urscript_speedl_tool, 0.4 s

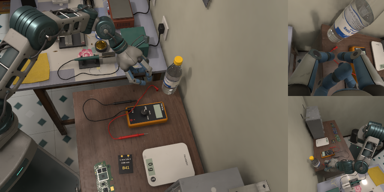R 78 859 548, 62 72 -33, -47 0 -88, 21, tips 0 -18 157, 18 0 158, 0 22 158, 25 0 106. Camera 923, 7 88 47, 100 -8 0

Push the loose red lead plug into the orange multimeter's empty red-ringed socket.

speedl(in_tool([0.022, -0.007, 0.045, 0.00, 0.00, 0.00]), a=5)
rq_move(222)
set_thumb([0.000, 0.000, 0.000])
set_index([0.000, 0.000, 0.000])
set_middle([0.000, 0.000, 0.000])
set_ring([-0.001, 0.000, -0.011])
